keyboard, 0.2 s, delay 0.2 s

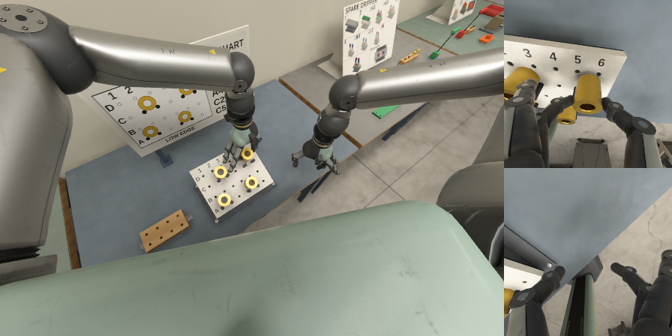R 211 568 326, 0 100 0, 99 0 -13, 70, tips 0 -45 145, 23 102 129, 0 43 146, -23 102 129. L -19 530 357, 5 100 -5, 80 -1 60, 37, tips 0 28 144, 23 -82 144, 0 -27 146, -23 -88 141. Base. Camera 1510, 0 87 48, 100 0 0

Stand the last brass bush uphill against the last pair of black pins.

L> d1 f5 s3 x15
